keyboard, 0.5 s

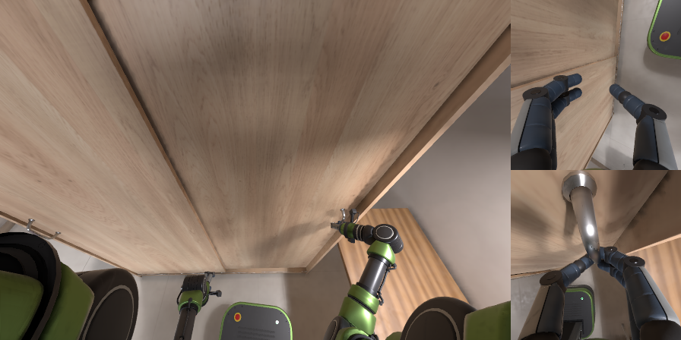R 390 798 358, 6 83 56, 100 0 -10, 0, tips 0 -9 145, 12 2 145, -12 9 146. L -222 1025 167, 5 87 50, -9 50 -86, 40, tips 0 29 146, 12 -28 147, -12 -28 147. Base. Head 6 49. Camera 1847, 0 75 66, 100 0 0

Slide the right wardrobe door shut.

R> d4 L> x1
